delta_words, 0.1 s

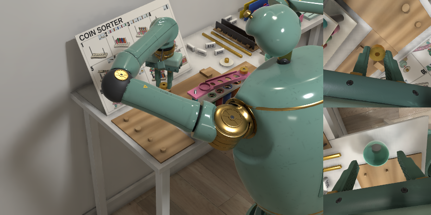R 423 1157 1719, 0 100 0, 65 0 -76, 75. L 2 1090 1418, 0 100 0, -94 0 33, 28. Base. Camera 1241, 0 64 76, 100 0 0

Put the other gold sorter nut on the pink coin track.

R right 0 L right 17 up 24 near 10 tipaway 0 close 5 B500500500
